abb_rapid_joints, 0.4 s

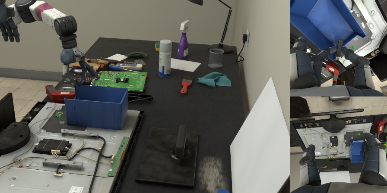R joints 169 11 56 83 -27 -90 -38, 490 -39 1207, 0 0 -100, 0 100 0, 126, tips 0 -75 145, 23 74 147, 0 74 147, -23 74 147. L joints 129 28 70 77 108 78 -90, 694 156 998, 17 -5 -98, -71 -69 -9, 9, tips 0 15 145, 23 -85 142, 0 -11 146, -23 -85 141. Torso joints 133. Camera 1206 -1347 1669, -14 89 -43, 99 16 2
T_ROB_R: MoveAbsJ [169.5,10.6,55.9,82.9,-27.1,-90.1,-38.3], vmax, fine, tool0;
T_ROB_R: g_MoveTo 126.1;
T_ROB_R: Set_thumb [0.0,-75.3,145.1];
T_ROB_R: Set_index [23.0,73.7,146.7];
T_ROB_R: Set_middle [0.0,73.7,146.7];
T_ROB_R: Set_ring [-23.0,73.7,146.7];
T_ROB_L: MoveAbsJ [129.4,27.6,70.1,77.5,107.5,78.1,-90.0], vmax, fine, tool0;
T_ROB_L: g_MoveTo 9.2;
T_ROB_L: Set_thumb [0.0,15.5,144.8];
T_ROB_L: Set_index [23.0,-85.2,141.8];
T_ROB_L: Set_middle [0.0,-11.4,145.7];
T_ROB_L: Set_ring [-23.0,-84.8,141.4];
Set_torso [133.3];

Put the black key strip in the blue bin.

T_ROB_R: Set_middle [0.0,73.6,146.8];
T_ROB_R: Set_ring [-23.0,73.6,146.8];
T_ROB_L: MoveAbsJ [123.8,26.4,74.9,68.2,107.9,75.6,-123.3], vmax, fine, tool0;
T_ROB_L: g_MoveTo 0.0;
T_ROB_L: Set_thumb [0.0,11.1,143.5];
T_ROB_L: Set_index [23.0,-85.8,141.1];
T_ROB_L: Set_middle [0.0,-4.7,143.0];
T_ROB_L: Set_ring [-23.0,-85.2,141.4];
